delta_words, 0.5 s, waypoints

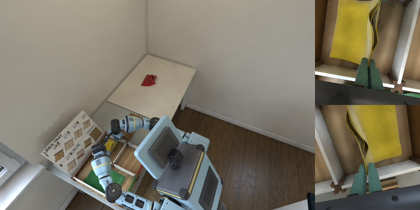R -297 1306 692, -10 99 -9, -89 -5 45, 6. L -351 1308 572, 7 97 25, 89 5 -45, 3. Base. Camera 2191, 3 77 64, 100 -4 0

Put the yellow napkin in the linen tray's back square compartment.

R right 21 down 33 near 11 tipnear 1 tipright 1 L right 20 down 31 near 9 tipright 1 close 3 B500500500
